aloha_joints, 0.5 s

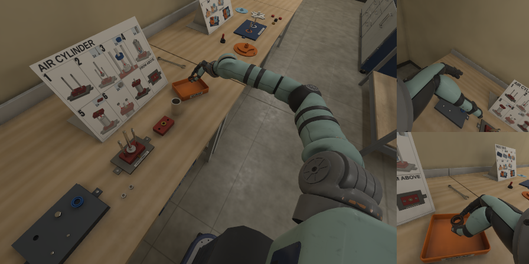R joints 27 79 -20 76 75 -43 86, 586 -578 79, 50 35 -79, 57 -82 0, 15, tips 13 20 105, 12 57 105, 5 37 53. L joints 74 73 -26 134 -151 105 -65, 481 152 353, 52 -74 -43, -70 -66 27, 81, tips 13 10 103, 18 -89 104, 3 -89 105. Torso joints 232. Base. Camera 255 17 596, 24 -54 -81, -85 -52 10
[1.298, 1.268, -0.449, 2.339, -2.632, 1.832, -1.142, 1.00, 0.013, 0.010, 0.103, 0.018, -0.089, 0.104, 0.003, -0.089, 0.105, 0.479, 1.380, -0.348, 1.324, 1.303, -0.758, 1.509, 0.18, 0.013, 0.020, 0.105, 0.012, 0.057, 0.105, 0.005, 0.037, 0.053, 0.232, 0.000, 0.000, 0.000]

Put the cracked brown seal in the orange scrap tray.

[1.297, 1.269, -0.449, 2.340, -2.632, 1.832, -1.142, 1.00, 0.013, 0.010, 0.103, 0.018, -0.089, 0.104, 0.003, -0.089, 0.105, 0.476, 1.289, -0.372, 1.248, 1.230, -0.681, 1.459, 0.00, 0.014, 0.030, 0.102, 0.014, 0.047, 0.102, 0.005, 0.037, 0.053, 0.232, 0.000, 0.000, 0.000]
